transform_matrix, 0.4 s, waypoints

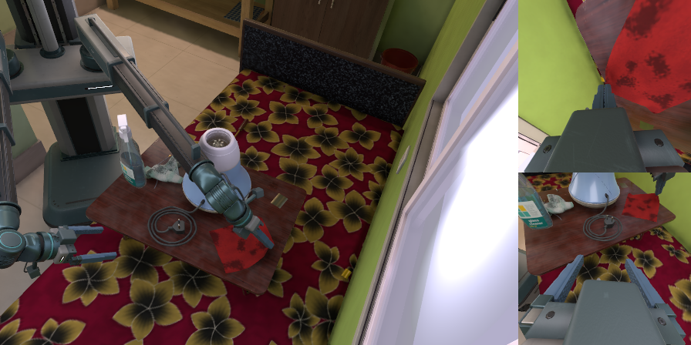R 842 124 317, -24 75 -62, 96 30 -1, 80. L 937 562 274, 26 54 -80, -76 -40 -52, 0. Camera 1436 264 1245, -60 28 -75, 31 94 10
right matrix: -0.176 0.955 -0.237 0.842 0.593 0.295 0.749 0.124 0.786 -0.008 -0.618 0.317; gripper: 0.080
left matrix: 0.603 -0.755 0.258 0.937 -0.737 -0.403 0.542 0.562 -0.305 -0.517 -0.800 0.274; gripper: 0.000

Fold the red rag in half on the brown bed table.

right matrix: -0.177 0.955 -0.236 0.841 0.594 0.295 0.749 0.124 0.785 -0.008 -0.619 0.318
left matrix: 0.450 -0.860 0.240 0.938 -0.788 -0.256 0.559 0.568 -0.419 -0.441 -0.793 0.275
